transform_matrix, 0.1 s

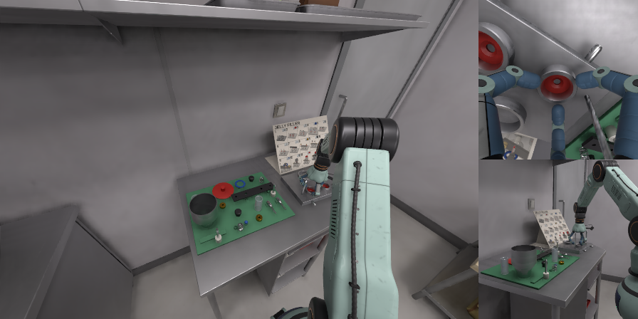R 355 -430 50, 0 0 -100, 14 99 0, 48, tips 0 -32 132, 28 15 132, -28 16 132. Base. Camera 48 167 665, 70 -39 -60, -49 -87 0
matrix: -0.990 0.140 -0.003 0.355 0.140 0.990 0.002 -0.430 0.003 0.001 -1.000 0.050; gripper: 0.048; thumb: 0.000 -0.032 0.132; index: 0.028 0.015 0.132; middle: -0.028 0.016 0.132
base: 0.000 0.000 0.000

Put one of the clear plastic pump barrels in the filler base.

matrix: -0.990 0.140 -0.003 0.355 0.140 0.990 0.002 -0.430 0.003 0.001 -1.000 0.076
